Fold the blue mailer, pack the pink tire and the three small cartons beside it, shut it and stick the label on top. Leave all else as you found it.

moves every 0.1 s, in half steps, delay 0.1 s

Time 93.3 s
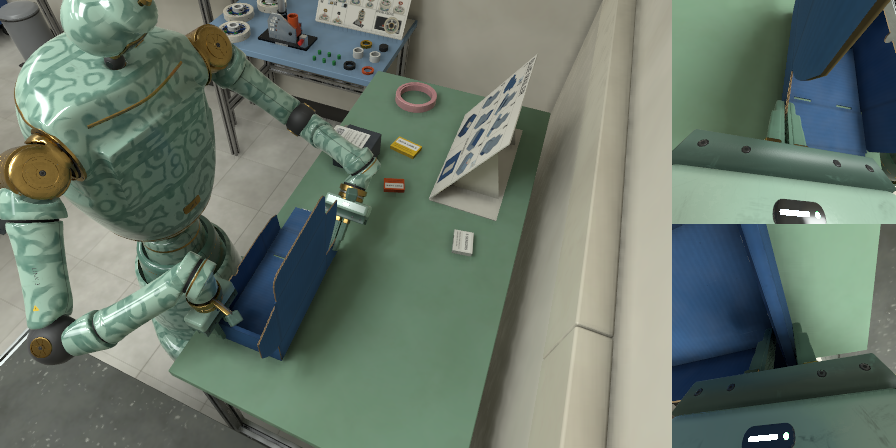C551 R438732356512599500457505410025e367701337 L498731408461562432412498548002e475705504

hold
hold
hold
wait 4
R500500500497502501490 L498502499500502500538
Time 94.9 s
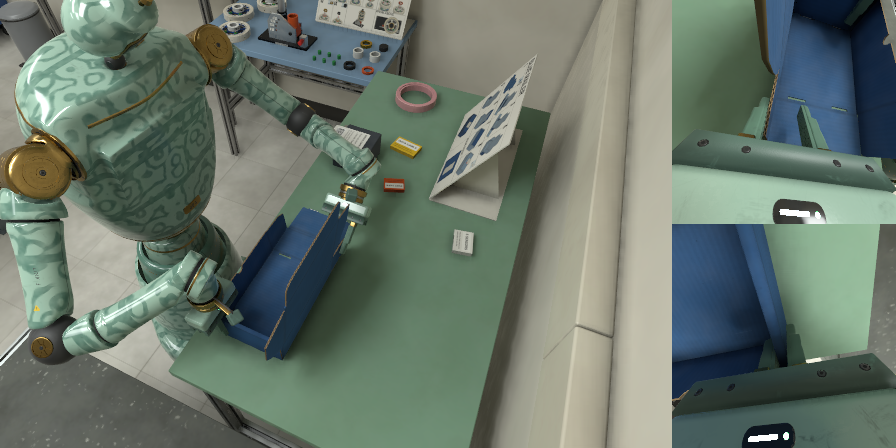C551 R439732356511599499457504410009e367701337 L498732408461562432413498548040e475705504

hold
hold
hold
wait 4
R500502500500500500506
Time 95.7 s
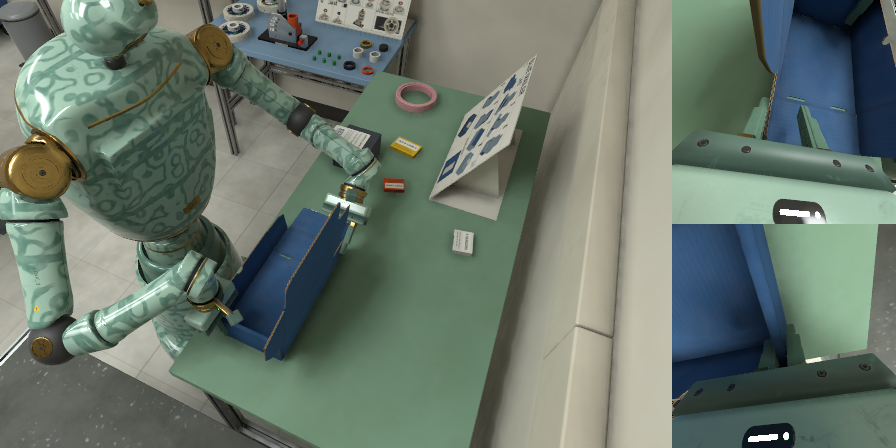C551 R438732356511599498456504410009e367701337 L498732408461562432413498548040e475705504

R500504500
R500506500
R499510502
R499512502
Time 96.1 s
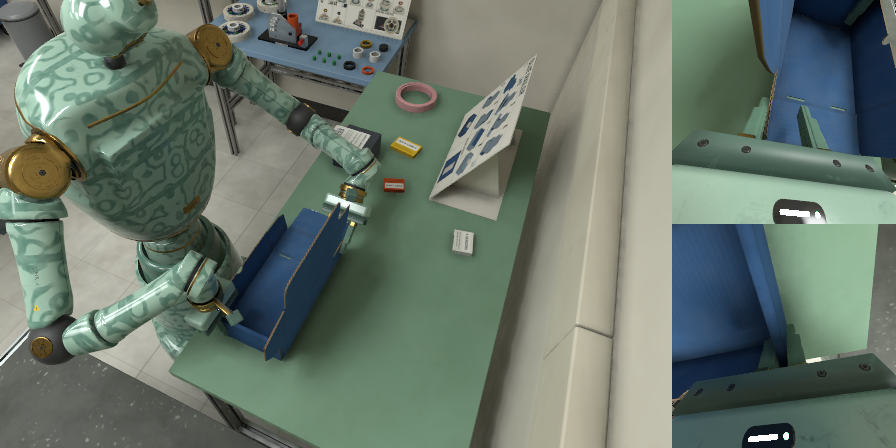C551 R438732356511599498456503410009e367701337 L498732408461562432413498548040e475705504

R499514502
R501516503
R501518503
R499516502 L501500498
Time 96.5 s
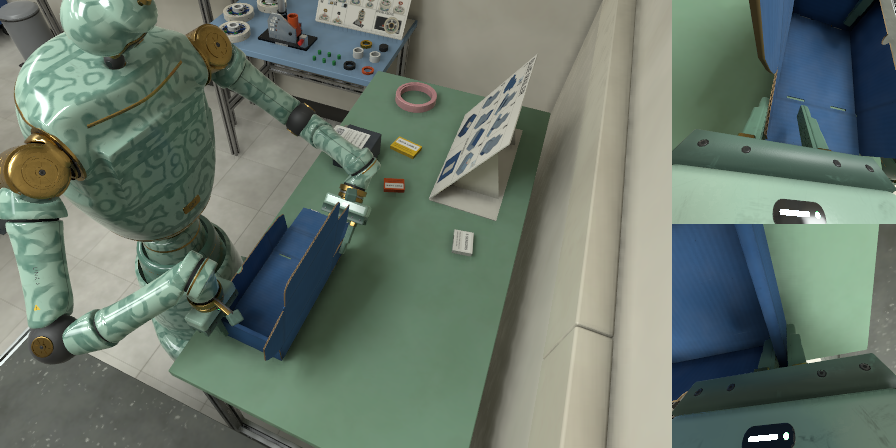C551 R438733356511599498456503410009e367701337 L498732408461562432413498548040e475705504

R499516502
R499518504
R499520504502500501506
Re493516515
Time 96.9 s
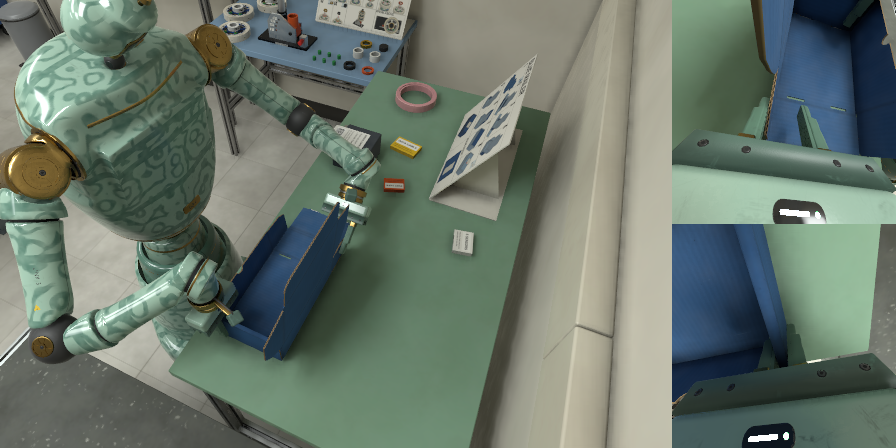C551 R438733356511599498456503410009e367702337 L498732408461562432413498548040e475705504

R497516501
hold
hold
R497508501499500502490 L497502501503494499500
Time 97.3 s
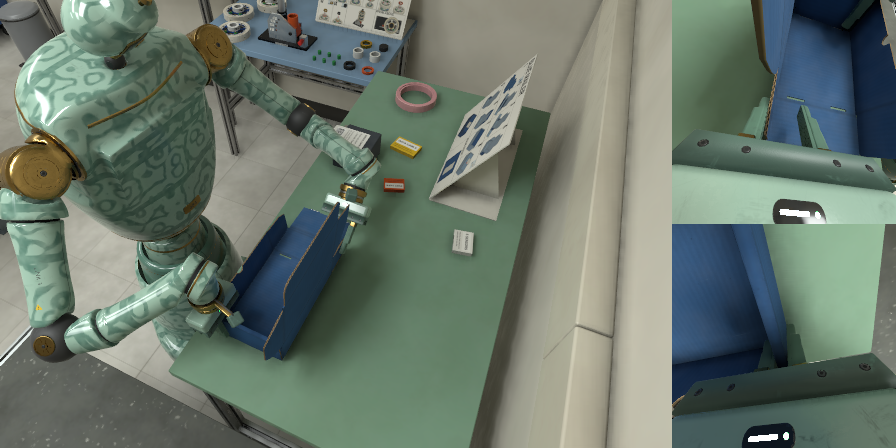C551 R439734356512599499456504410009e366703338 L498732408461562432413498548040e475705504

R497506501 L494504505503486497500
L489506509504478495500
L486506510506474494500
L485504508508470496500
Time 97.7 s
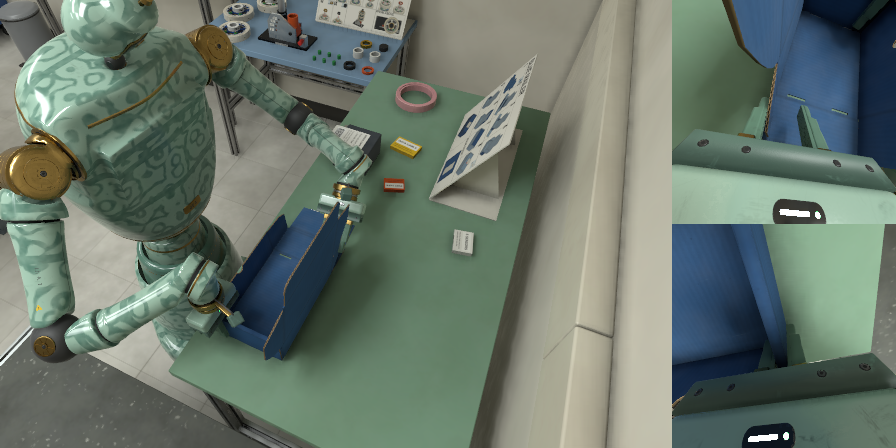C551 R439734356511599498456503410009e366703338 L496733410471565430407499538040e473707507

L486502504507470498500
L485502502506470500500
L485500500506470500500
L484498497506470500500
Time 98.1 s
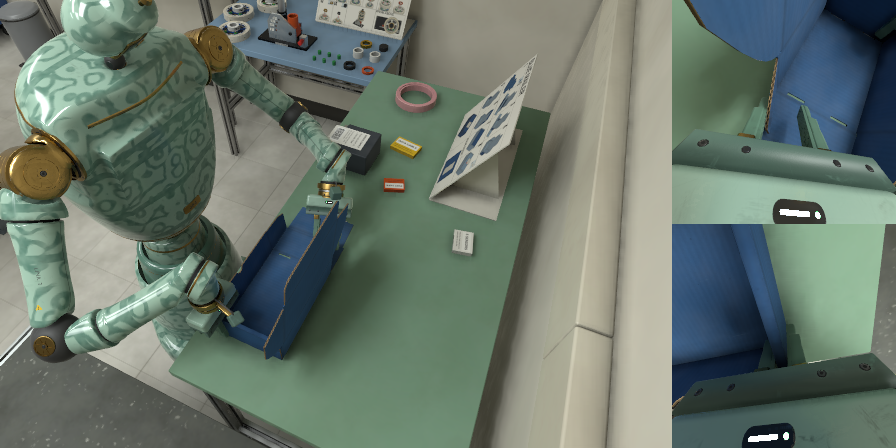C551 R438734356511599498457503410009e366703338 L493733411487569429401499517040e469709512

L485498495507470498500
L485498493506470500500
L486496491508470500500
L486496491508470502500
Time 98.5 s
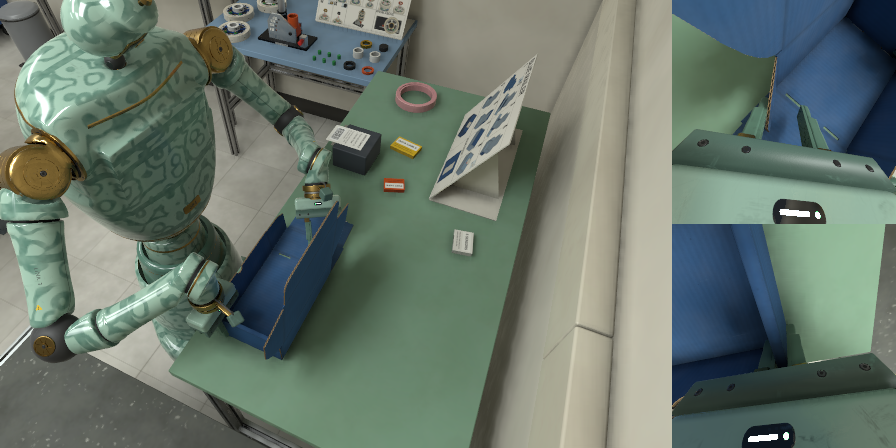C551 R438734356511599498457503410009e366703338 L490733410503572431400499494040e465712511

L485498493508470502500
L483500493508470502500
L483498493508470500500
L487498489508470502500
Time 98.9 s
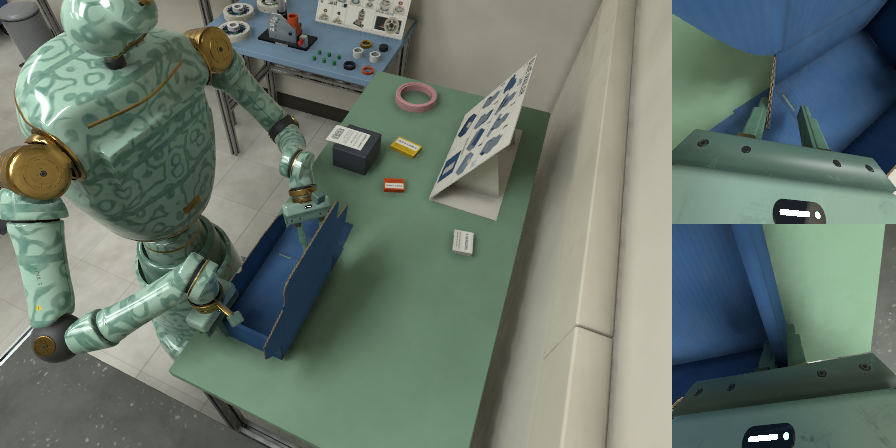C551 R438734356511599498457503410009e366703338 L487732409517576437404498472040e462715506

L487498488508470502500
L486500485507468504500
L484500484505470504500
L486500483505470504500
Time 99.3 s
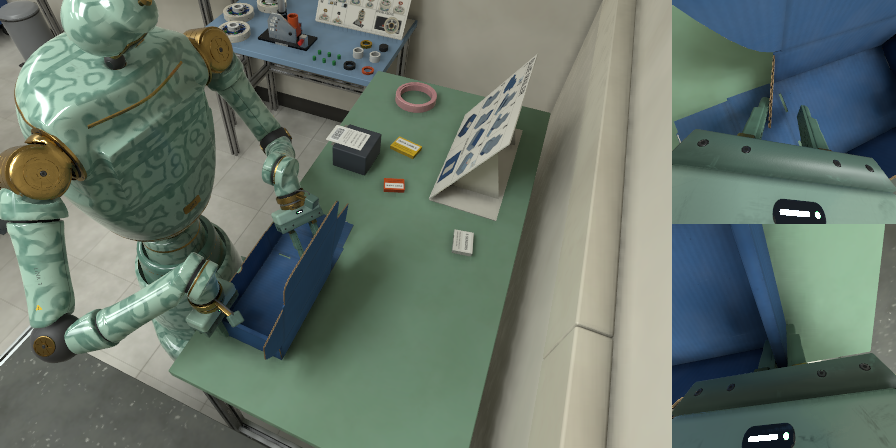C551 R438734356511599498457503410009e366703338 L483732406529579446413498450040e456718496

L486500483507470504500
L486500479507470504500
L487500475505470504500
L488500471503470503500
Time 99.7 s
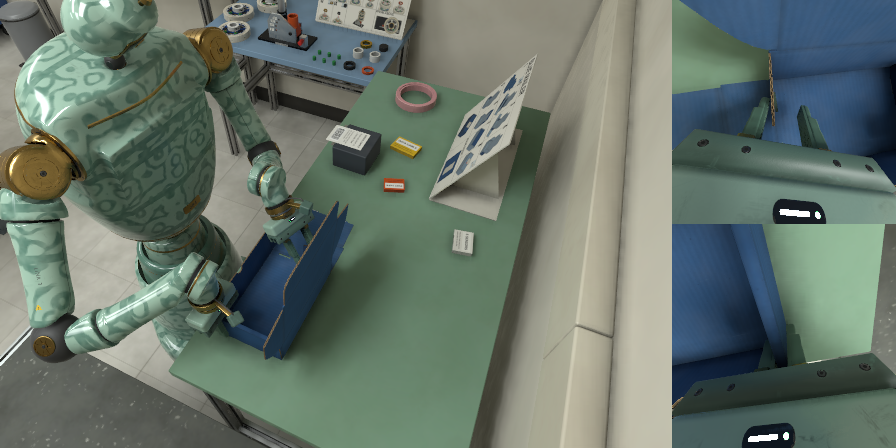C551 R438734356511599498456503410009e366703338 L480731402538582457426498432040e449720484

L487498467503472503500
L489498461503476503500
L494498460502480501500
L496500465502484501500
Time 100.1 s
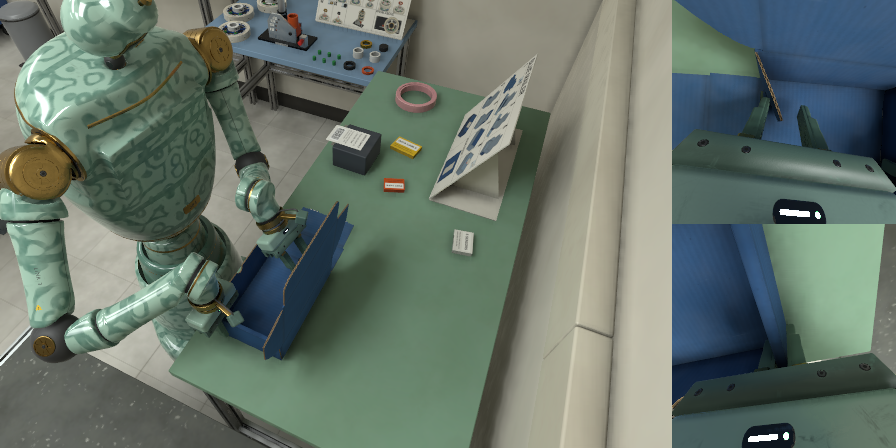C551 R438734356511599498456503410009e366703338 L478731395543584467441498419040e441719472

L500500475500490500500
L500500487
hold
L500500500500500500500
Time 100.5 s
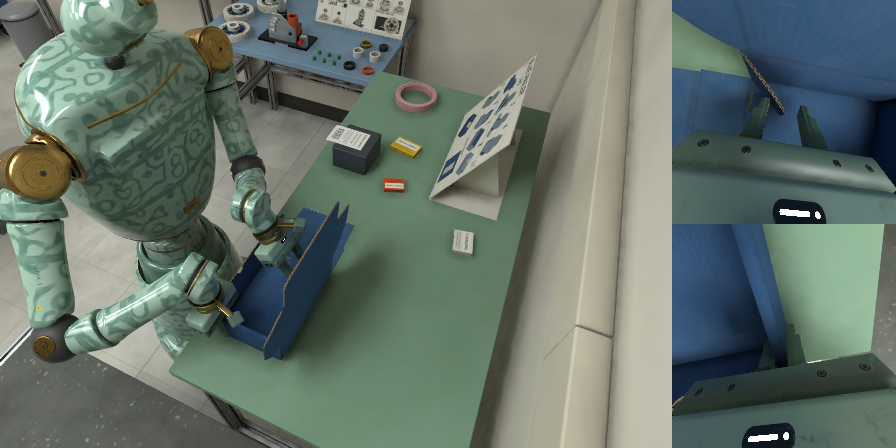C551 R438734356511599498456503410009e366703338 L478731391546584470447499415040e440717465

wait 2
L501500498
L501500496500498500500
L504500493500496500500
L505500491500496500500
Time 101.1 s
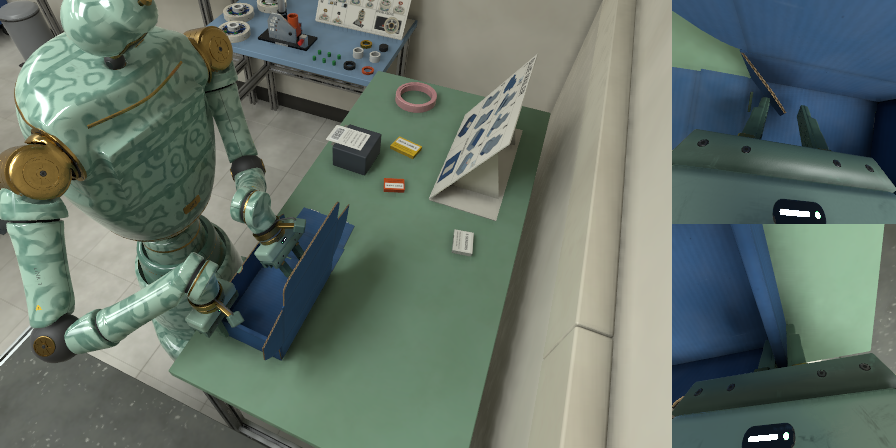C551 R438734356511599498456503410009e366703338 L478731390546584470447499415040e440717465

L504502489500496500500
L504500489500496500500
L504500489
L505500489500498500500
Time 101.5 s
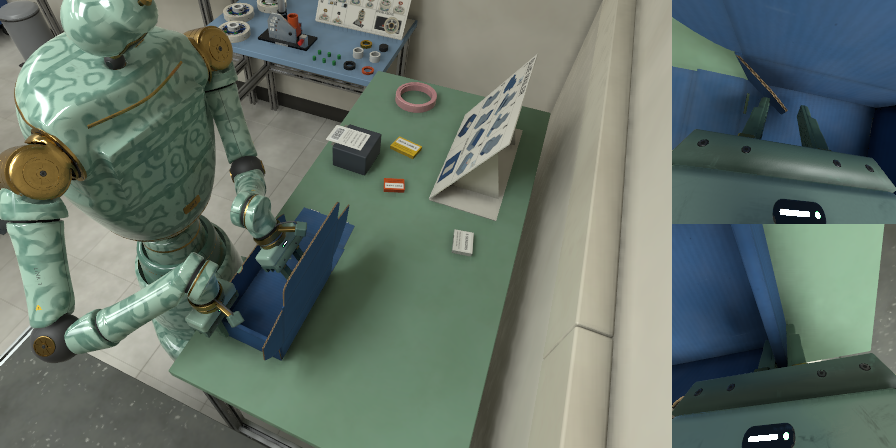C551 R438734356511599498456503410009e366703338 L479731388547584472450499413040e440715462

L505502489
L507500490
L507500490
L507500490
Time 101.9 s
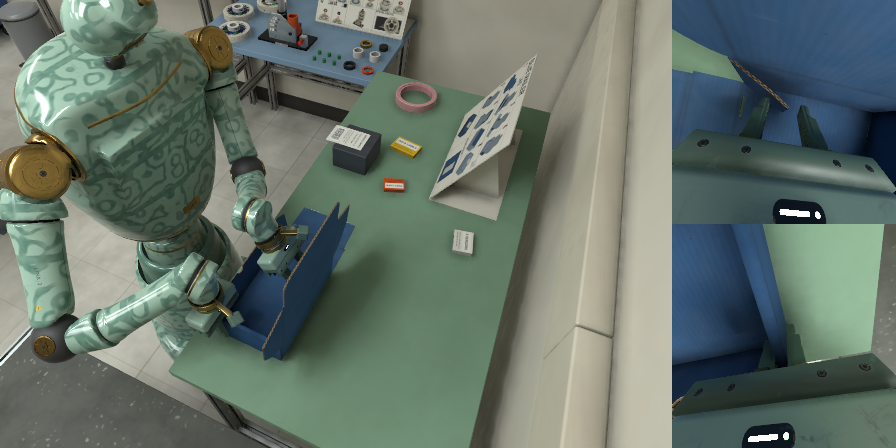C551 R438734356511599498456503410009e366703338 L480731386547584473451499413040e441714461

L505500491
L502500492
hold
hold
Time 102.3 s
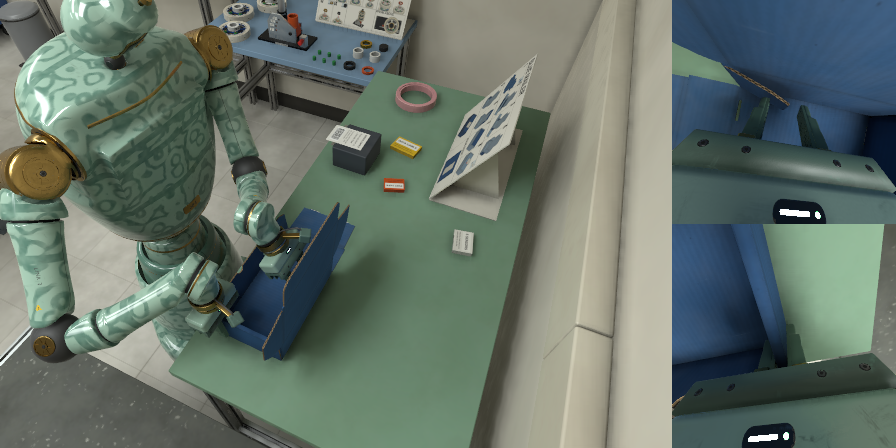C551 R438734356511599498456503410009e366703338 L481732384547584473451499413040e442713459

hold
L501500498
L503502499
L503502497
L506502495
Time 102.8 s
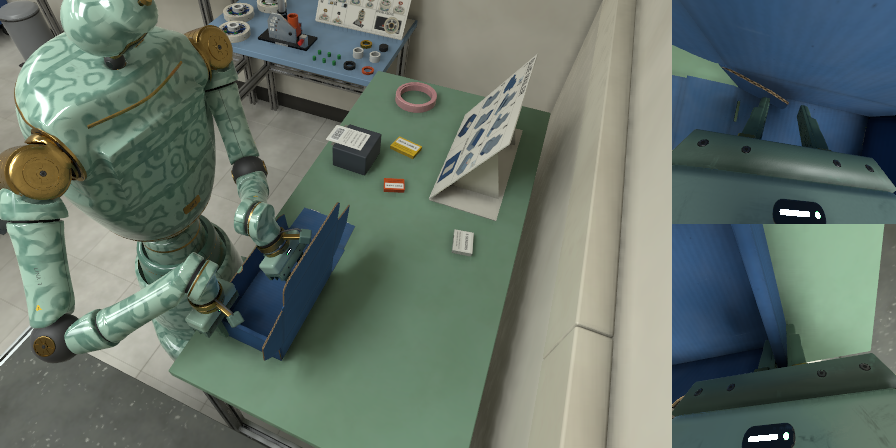C551 R438734356511599498456503410009e366703338 L481732384547584472451499413040e442713459

L507500492
L509500492
L506500494
hold
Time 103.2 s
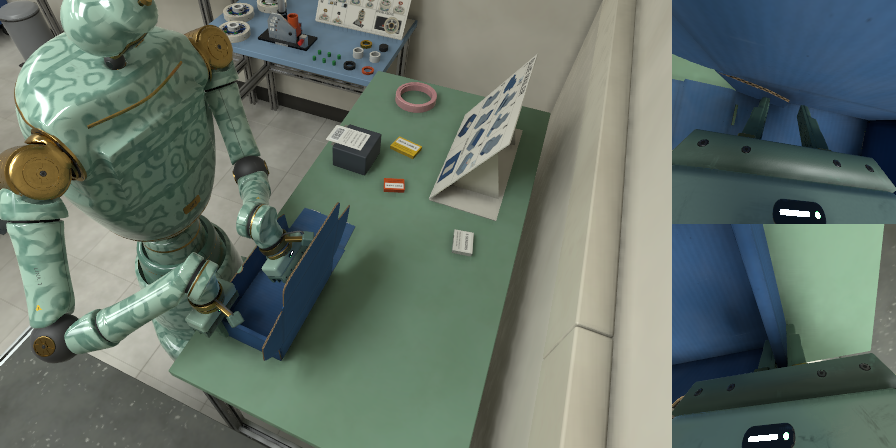C551 R438734356511599498455503411009e366703338 L483732382547584473451499413040e443712458

L503500497
hold
hold
hold
Le517498505
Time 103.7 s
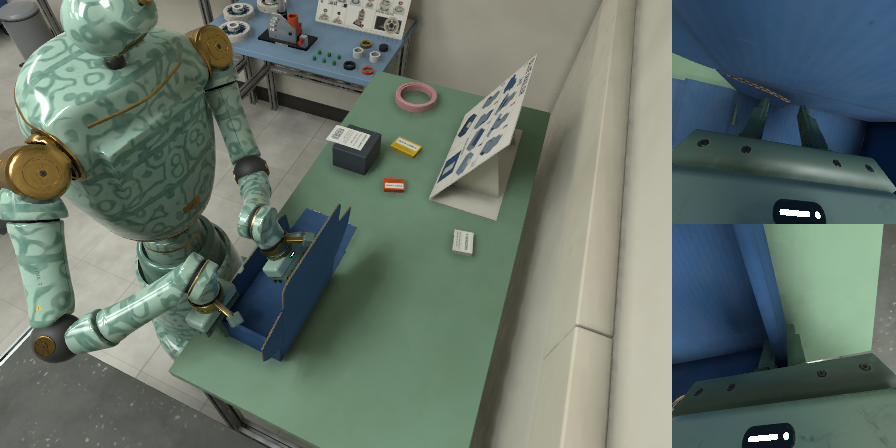C551 R438734356511599498455503411009e366703338 L483732382547584473451499413040e444712458

L500500500498500499500e546490514
Le567482519
Le574472517
Le577464514
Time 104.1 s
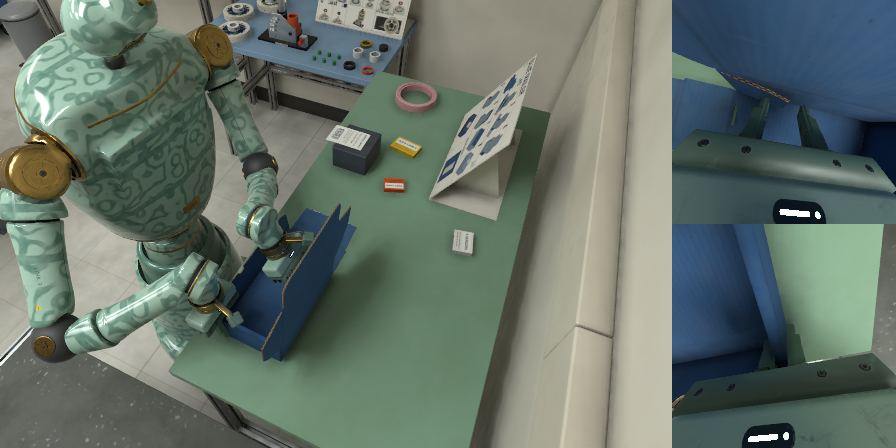C551 R438734356511599498455503411009e366703338 L483732382547583472451498413040e451710460

Le576456511
Le575448507
Le572440504
R500504500 L498498506501500503500e557448505
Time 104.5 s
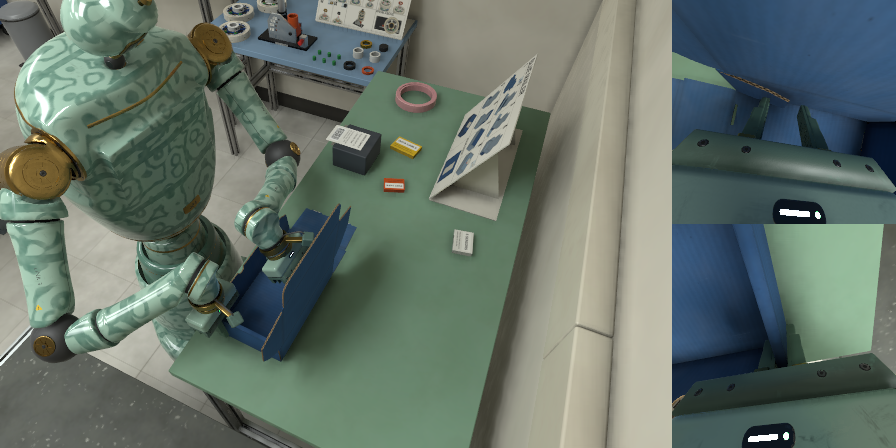C551 R438734356511599498455503411009e366703338 L483732382548583472451499413040e467701463

L493494517501502503500e532474510
R501502498 L483492528501504504500e514500521
R502502494 L472488544503506505500e507514531
R503500490500498500500 L467482551502506507500e513508538
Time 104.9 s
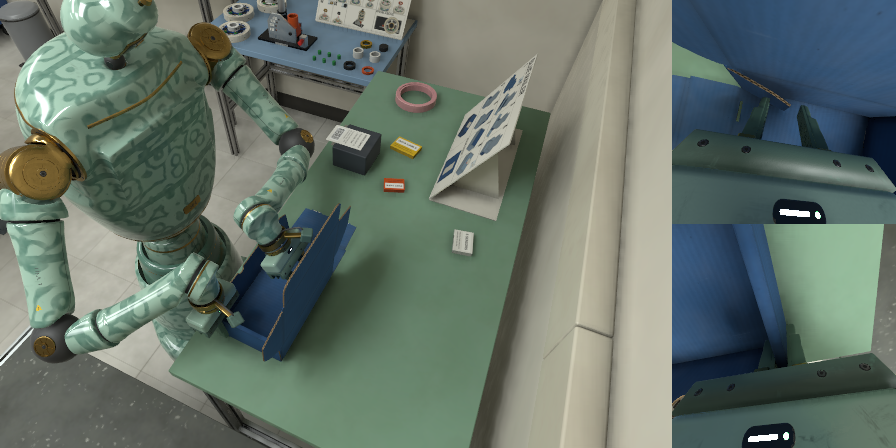C551 R438734356511599498456503410009e367703338 L481731385546584472450498413040e475695465

R503500490 L469478551501504511500e519500539
R505500489 L476472549497502516500e521496540
R504500487 L484464545495500524500
R505500485 L489460543494498527500
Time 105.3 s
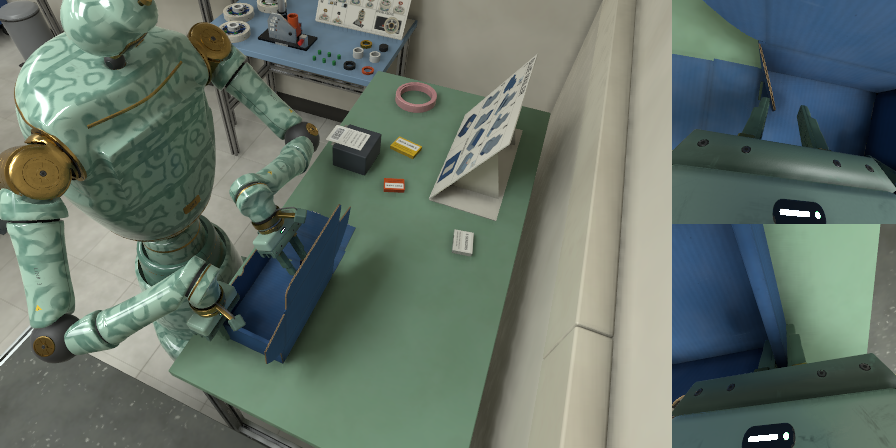C551 R439734354511599499457504410009e367703338 L475726395539587470448494415040e478696474

R505500485 L489456541494496527500
R507500485 L487460542494498527500
R507502483 L482470545494500527500
R507502483 L475484547494502527500
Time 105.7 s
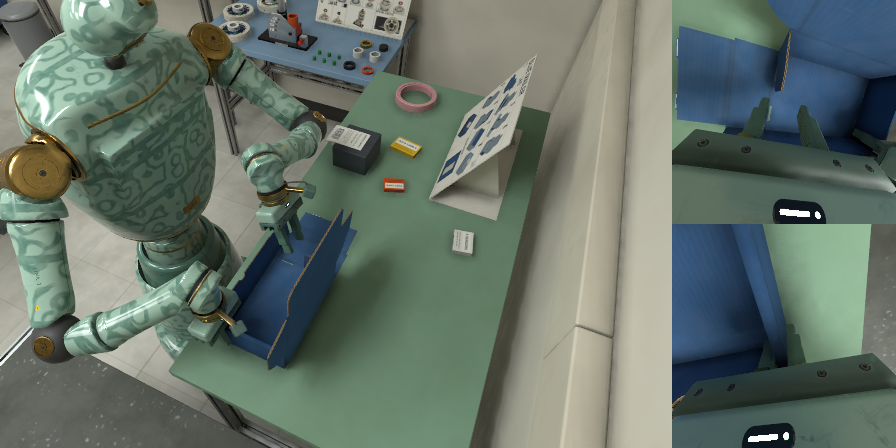C551 R441734351511599499457504410009e367702338 L472717404522591465451479415040e483694482

R505502483 L470496549496504526500
R507502485 L468502549496506526500
R507502485 L467502551496506526500e492518560
R506502487 L471510547497506524500
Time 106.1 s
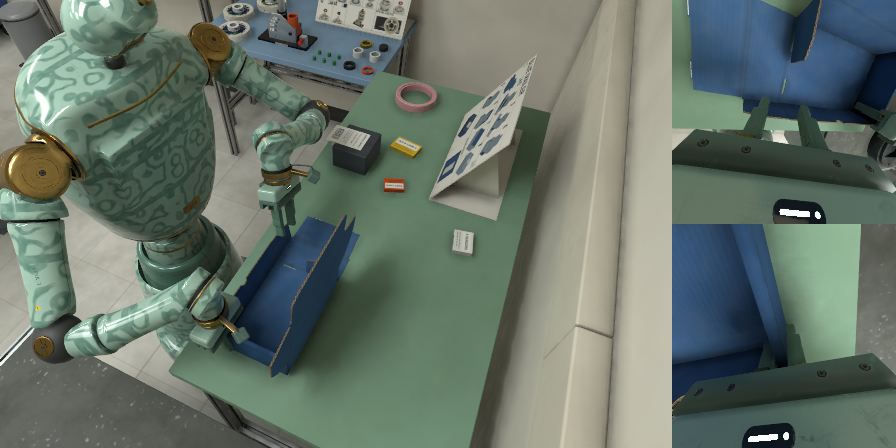C551 R442734348511599499457504410009e368702338 L467715414504592461454467417040e484694494

R506502487 L476524537498504518500
R504504487 L485542521498504512500
R504504489 L497560503
R500504492 L504562493e457542510
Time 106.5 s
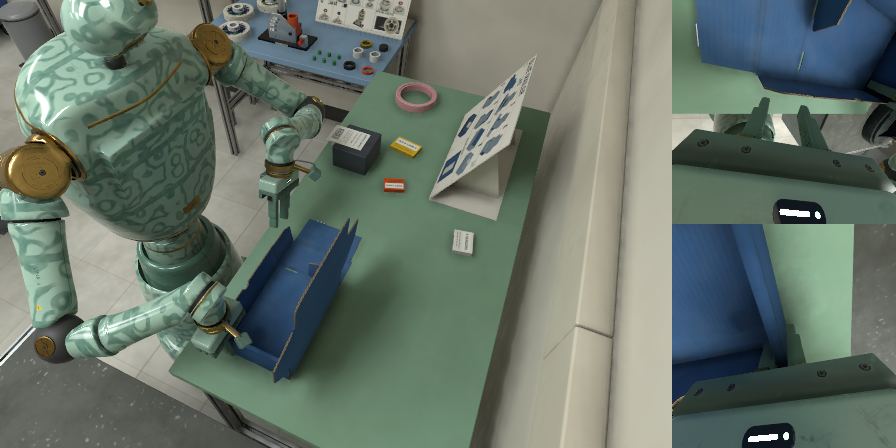C551 R443734345511599499457504410009e369702337 L462720422490591459456459420040e480700505

R502504494 L504552493
L503534497
R501504498 L502516501
hold
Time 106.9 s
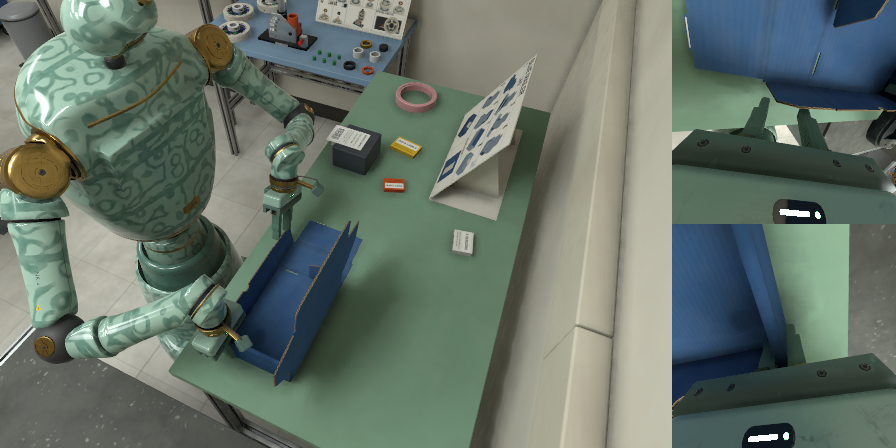C551 R444734344511599499457504410009e369701337 L462731421490591459456459420040e473706506

hold
hold
L503498497500500500460
L507498492
